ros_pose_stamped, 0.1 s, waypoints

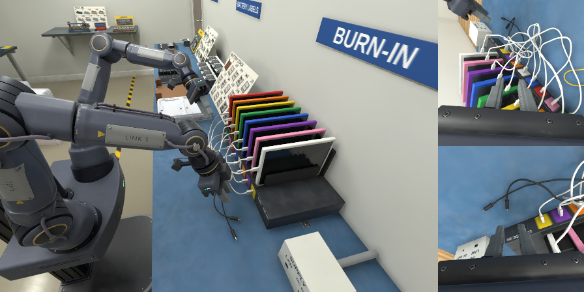R 546 -242 125, 39 -10 -92, 37 93 5, 23. L 560 73 213, 30 -73 -62, -24 57 -79, 24. Base. Camera 432 -585 607, 20 74 -64, 97 -24 1
right_pose: {position: {x: 0.5464, y: -0.2425, z: 0.1253}, orientation: {x: 0.190, y: 0.960, z: -0.012, w: 0.205}}
right_gripper: {position: 0.0229}
left_pose: {position: {x: 0.5597, y: 0.0731, z: 0.2126}, orientation: {x: -0.177, y: 0.881, z: -0.430, w: 0.084}}
left_gripper: {position: 0.0236}
base: {forward: 0.0000, left: 0.0000, turn_left: 0.000}

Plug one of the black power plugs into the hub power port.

right_pose: {position: {x: 0.5453, y: -0.2464, z: 0.0900}, orientation: {x: 0.208, y: 0.958, z: -0.028, w: 0.197}}
right_gripper: {position: 0.0190}
left_pose: {position: {x: 0.5589, y: 0.0735, z: 0.2129}, orientation: {x: -0.177, y: 0.881, z: -0.430, w: 0.084}}
